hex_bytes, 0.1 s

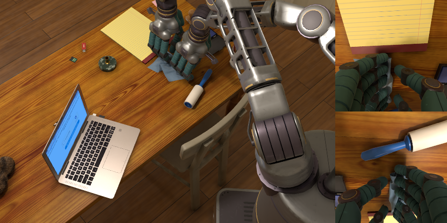R 128 1642 1288, -9 99 8, -71 -1 -70, 18, tips 0 -24 232, 37 22 235, 0 22 235, -37 22 235. L 39 1640 1380, 5 100 -6, 71 1 70, 16, tips 0 24 232, 37 -20 234, 0 -20 234, -37 -20 234. Camera 1679, 2 84 54, 100 -2 0

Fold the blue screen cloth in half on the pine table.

8007FF7F3800800800E228008008008008008008008008008008008007FE8047FB800800800E27800800800800800800800800800800800800
